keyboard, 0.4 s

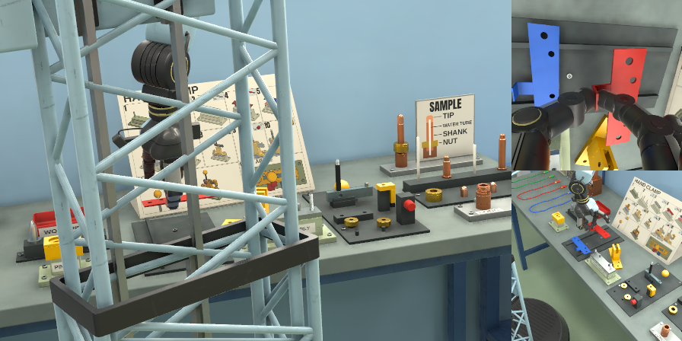R -202 483 1527, -5 97 22, -24 -22 95, 0, tips 0 -12 175, 30 101 174, 0 7 176, -30 95 176. Camera 585, -2 28 96, 100 7 0

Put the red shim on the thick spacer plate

> d79 r17 s25 i1 e1
